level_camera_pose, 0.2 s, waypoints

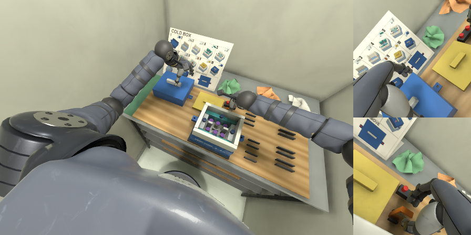R 303 583 400, 0 100 0, 44 0 90, 32, tips 15 23 124, 24 71 125, 6 69 125, -10 40 66, -22 39 60. L 39 482 519, 0 100 0, -73 0 -69, 96, tips 15 12 123, 24 -106 124, 6 -106 125, -10 -40 66, -21 -39 60. Base. Camera 684, 0 87 50, 100 0 0
R576646350500600500544500590032t500500500i500500500m500500500r500500500l500500500 L510620380500600500427500431096t500500500i500500500m500500500r500500500l500500500 B500500500

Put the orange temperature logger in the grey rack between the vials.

R575648350500600500544500590025t500504500i500496500m500496500l501500500 Lt501500500l501500499
